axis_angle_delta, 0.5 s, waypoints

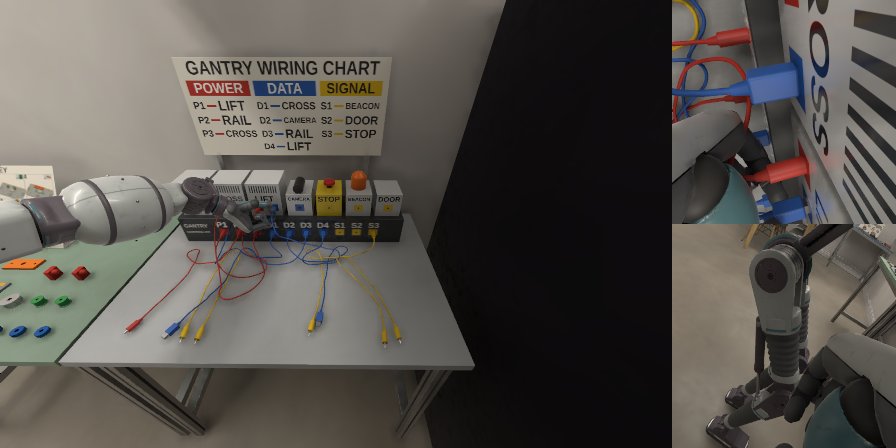R -24 -471 12, -4 0 -100, 2 100 0, 12, tips 24 36 133, 26 81 136, 8 54 93. L 884 212 140, 41 -91 -5, 5 -3 100, 1, tips 14 -41 133, 27 -71 137, 9 -56 79. Base. Head 0 37. Camera 203 0 605, 80 0 -60, 0 -100 0

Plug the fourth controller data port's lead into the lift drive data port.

right position: 0.0 0.0 0.0; gripper: 1.1; thumb: 0.0 -0.1 0.0; index: 0.0 -0.1 0.0; middle: 0.0 0.0 0.0
left position: -0.5 -0.1 0.1; rotation: 0.19 -0.82 -0.54 0.5; gripper: 1.5; thumb: 0.8 0.7 0.0; index: -0.1 -1.2 -0.2; middle: 0.0 0.0 0.7
base: 0.0 0.0 0.0
head: -0.2 0.0
